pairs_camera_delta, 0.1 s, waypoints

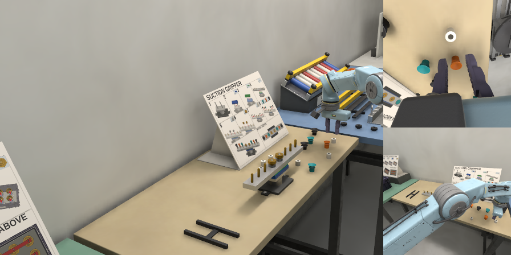R 550 9 1814, 5 94 34, 75 18 -63, 28. Base. Camera 715, -5 -94 -34

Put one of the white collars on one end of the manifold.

position x=+14 y=+0 z=+17 rotation rx=+0.0 ry=-5.5 rz=-1.6 | base forward=+0 left=+0 turn_left=+0.0
